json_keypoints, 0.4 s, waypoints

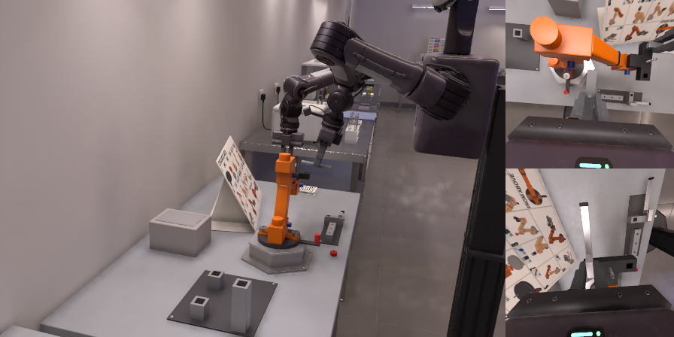R 575 -136 1040, 0 11 -99, -100 -9 -1, 13. L 421 22 1112, 26 3 -96, 9 -100 -1, 17. Base. Camera 98 1473 1525, 34 -90 -29, -93 -36 4
{"right": {"points": [575.0, -149.5, 1158.8, 590.9, -134.4, 1039.6, 558.2, -137.3, 1039.4]}, "left": {"points": [389.1, 18.8, 1227.8, 422.3, 3.9, 1111.9, 419.0, 40.6, 1112.2]}, "base": [0.0, 0.0, 0.000]}

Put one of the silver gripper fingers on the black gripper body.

{"right": {"points": [575.6, -149.2, 1154.8, 584.9, -134.8, 1035.6, 565.0, -136.6, 1035.5]}, "left": {"points": [389.7, 19.2, 1227.6, 422.1, 12.6, 1111.8, 420.3, 32.8, 1111.9]}}
